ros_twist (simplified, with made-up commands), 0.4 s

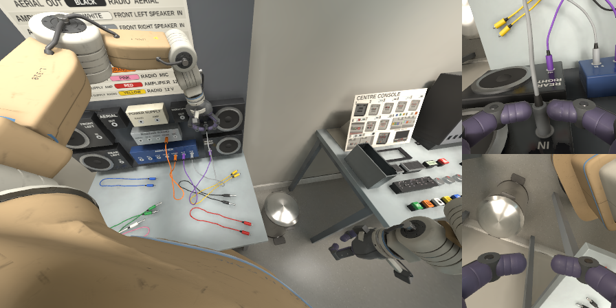R 315 -214 168, 11 18 -98, -84 54 1, 20, tips 0 -19 130, 0 18 131. L 485 338 265, 12 -7 -99, -46 88 -11, 12, tips 0 15 129, 0 -14 129. Base. Head 26 50. Camera 87 34 711, 57 28 -77, 43 -90 0

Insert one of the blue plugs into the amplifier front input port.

right_twist: {linear: {x: -0.002, y: -0.001, z: 0.001}, angular: {x: 0.00, y: 0.00, z: 0.00}}
right_gripper: {position: 0.020}
right_thumb: {thumb_x: 0.000, thumb_y: 0.000, thumb_z: 0.000}
right_index: {index_x: 0.000, index_y: 0.000, index_z: 0.000}
left_twist: {linear: {x: -0.168, y: 0.028, z: 0.062}, angular: {x: 0.05, y: -0.02, z: -0.32}}
left_gripper: {position: 0.023}
left_thumb: {thumb_x: 0.000, thumb_y: 0.012, thumb_z: 0.000}
left_index: {index_x: 0.000, index_y: -0.012, index_z: 0.004}
cmd_vel: {linear: {x: 0.000, y: 0.000}, angular: {z: 0.000}}
head: {pan: 0.00, tilt: 0.00}
